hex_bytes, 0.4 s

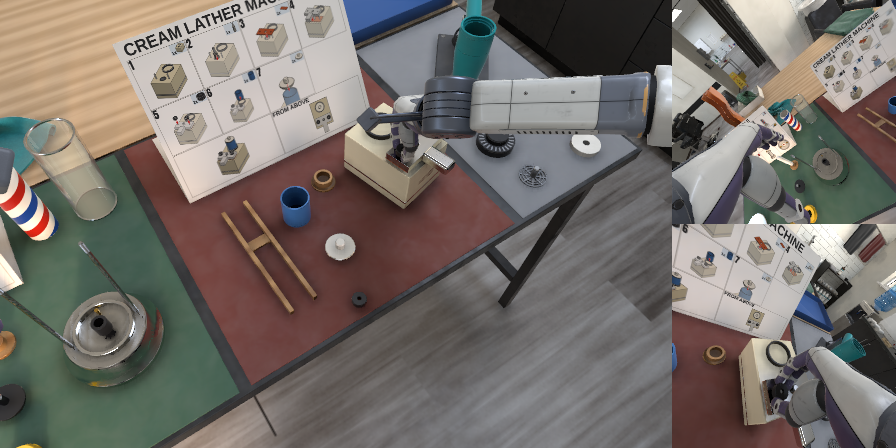R 116 660 576, -1 100 0, -13 0 99, 17, tips 15 31 124, 24 63 125, 6 63 125, -10 43 56, -22 42 51. L -310 385 202, 0 100 0, 54 0 -84, 96, tips 15 12 123, 21 -106 124, 4 -106 125, -13 -107 122, -28 -104 102. Camera 794, 0 84 54, 100 0 0

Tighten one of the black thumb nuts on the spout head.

8048077FE7F67EDB90F9A7F77F280580080080080180E7FD8008008008008008007FF800800800800800000800800800800800800800800800800800800800800800
